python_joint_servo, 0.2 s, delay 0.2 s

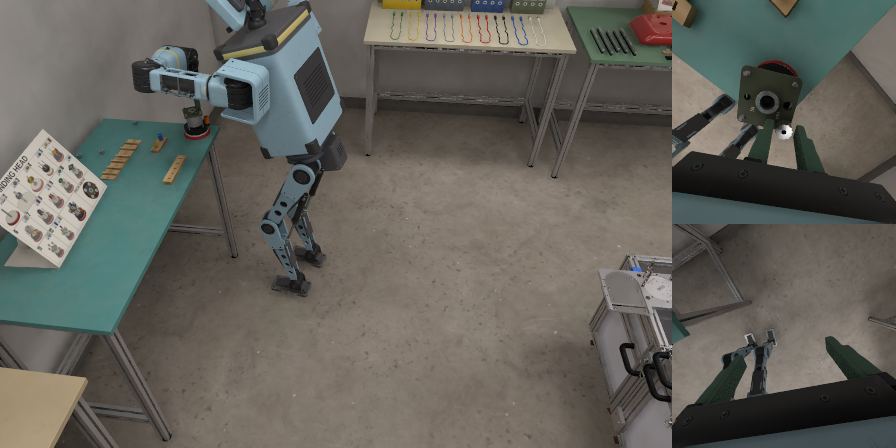R joints -11 117 19 135 98 -64 54, 330 -332 992, 0 1 -100, 0 -100 -1, 110. L joints 114 12 -104 100 -87 77 -52, 414 -6 949, 0 0 -100, 65 -76 0, 29. Torso joints 466. Base. Camera -827 1626 2107, 25 -67 -70, -94 -34 -2
right.servo_j([-0.192, 2.042, 0.329, 2.359, 1.719, -1.115, 0.950])
right.gripper.move(0.110)
left.servo_j([1.984, 0.204, -1.811, 1.749, -1.522, 1.340, -0.910])
left.gripper.move(0.029)
torso.move(0.466)
base.move(0.000, 0.000, 0.000)

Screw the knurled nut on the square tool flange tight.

right.servo_j([-0.201, 2.044, 0.329, 2.357, 1.716, -1.111, 0.950])
left.servo_j([1.991, 0.203, -1.828, 1.748, -1.513, 1.321, -0.024])
torso.move(0.467)
